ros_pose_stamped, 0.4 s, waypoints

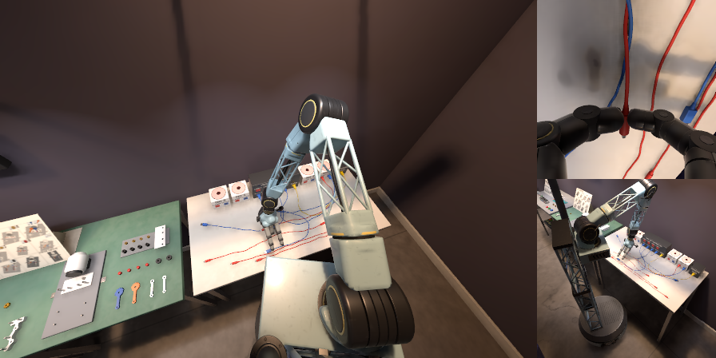R 437 269 948, -18 7 -98, -81 -58 11, 3, tips 0 -15 157, 30 126 156, 0 11 160, -30 126 156. Base. Head 6 53. Camera 15 210 1993, 60 6 -80, 10 -100 0
pose: {position: {x: 0.4375, y: 0.2686, z: 0.9483}, orientation: {x: 0.883, y: -0.459, z: -0.096, w: 0.009}}
gripper: {position: 0.0026}
thumb: {thumb_x: 0.0000, thumb_y: -0.0151, thumb_z: 0.1572}
index: {index_x: 0.0303, index_y: 0.1258, index_z: 0.1555}
middle: {middle_x: 0.0000, middle_y: 0.0108, middle_z: 0.1600}
ring: {ring_x: -0.0303, ring_y: 0.1258, ring_z: 0.1557}
base: {forward: 0.0000, left: 0.0000, turn_left: 0.000}
head: {pan: 0.098, tilt: 0.921}

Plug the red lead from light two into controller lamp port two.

pose: {position: {x: 0.4896, y: 0.2618, z: 0.9815}, orientation: {x: 0.738, y: -0.659, z: -0.140, w: 0.036}}
gripper: {position: 0.0000}
thumb: {thumb_x: 0.0000, thumb_y: 0.0020, thumb_z: 0.1467}
index: {index_x: 0.0303, index_y: 0.1260, index_z: 0.1553}
middle: {middle_x: 0.0000, middle_y: -0.0174, middle_z: 0.1397}
ring: {ring_x: -0.0303, ring_y: 0.1261, ring_z: 0.1555}
base: {forward: 0.0001, left: 0.0000, turn_left: -0.001}
